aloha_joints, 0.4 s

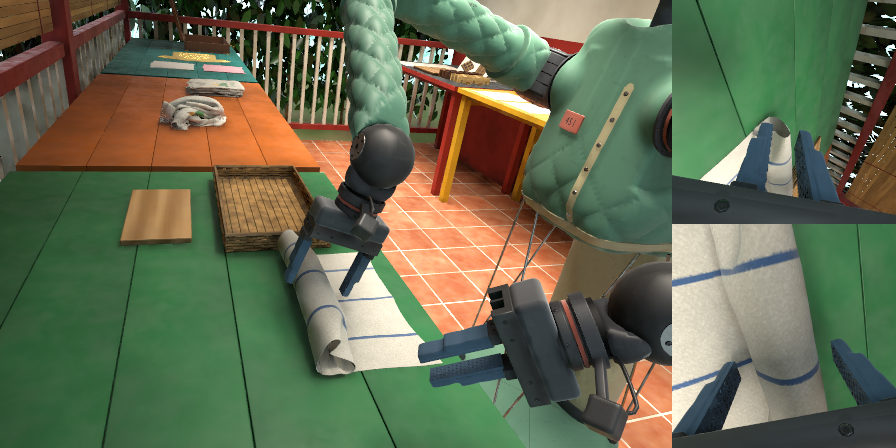R joints 112 1 -122 91 -89 58 1, 791 204 846, 33 -1 -94, 94 -4 33, 84. L joints 66 85 -74 118 80 -27 -85, 744 453 904, 72 -43 -54, 47 -28 84, 22. Torso joints 555. Camera 986 750 1226, -32 -84 -44, -95 31 11
[1.148, 1.483, -1.286, 2.063, 1.388, -0.469, -1.476, 0.20, 1.948, 0.016, -2.137, 1.586, -1.545, 1.014, 0.023, 0.76, 0.555]

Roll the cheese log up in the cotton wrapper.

[1.148, 1.484, -1.286, 2.063, 1.390, -0.468, -1.477, 0.20, 1.842, 0.048, -2.024, 1.419, -1.244, 1.182, -0.276, 0.76, 0.555]
